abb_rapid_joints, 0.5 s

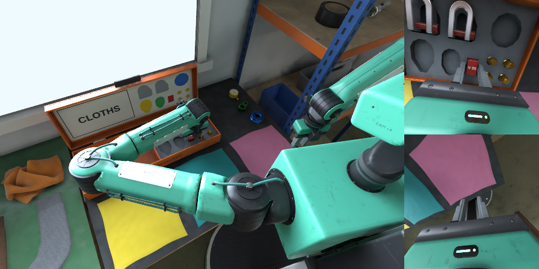R joints 137 20 -118 141 -63 53 -79, 300 -67 168, 0 0 -100, -1 -100 0, 27. L joints 79 69 -88 130 70 -84 81, 471 315 57, 21 6 -98, 31 -95 1, 30. Torso joints 556. Base. Camera -92 422 842, 58 -16 -80, -19 -98 6
T_ROB_R: MoveAbsJ [137.0,19.9,-117.5,140.8,-63.4,53.4,-78.6], vmax, fine, tool0;
T_ROB_R: g_MoveTo 27.1;
T_ROB_L: MoveAbsJ [79.4,68.7,-87.7,130.0,69.8,-84.1,80.7], vmax, fine, tool0;
T_ROB_L: g_MoveTo 30.0;
Set_torso [555.8];
Set_base [0.0,0.0,0.0];

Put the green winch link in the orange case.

T_ROB_L: MoveAbsJ [82.5,68.7,-84.8,130.7,74.1,-88.2,80.3], vmax, fine, tool0;
T_ROB_L: g_MoveTo 35.0;
